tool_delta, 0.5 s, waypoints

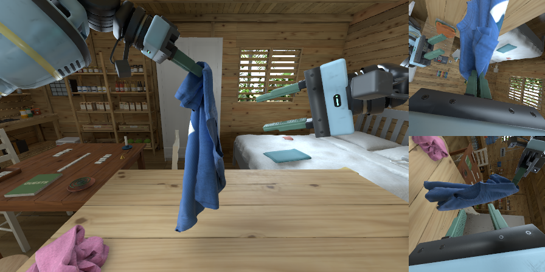R 126 51 310, -77 31 56, -31 -95 10, 50. L -18 -34 393, 79 50 35, -41 0 91, 4. Base. Head 0 18. Camera 1330, 0 31 95, 100 0 0

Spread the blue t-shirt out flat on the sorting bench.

R500515506516493464502 L501506515495500497497 B500500500
